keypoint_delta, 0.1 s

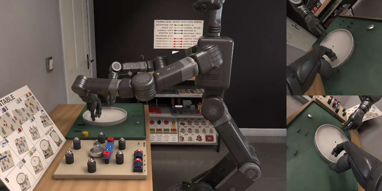R -185 468 1431, 0 100 0, -24 0 -97, 32, tips 15 23 124, 24 71 125, 6 70 125, -10 40 66, -21 39 60. L -244 467 1190, 0 100 1, -23 1 -97, 32, tips 15 -23 125, 24 -70 125, 7 -70 125, -10 -40 66, -21 -39 60. Base. Camera 524, 0 28 96, 100 -1 0

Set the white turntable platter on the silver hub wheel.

R500501500500500505498500496t500500500i500500500m500500500r500500500l500500500 L499503502498499494501500503t500500500i500501500m500500500r500500501l500499500
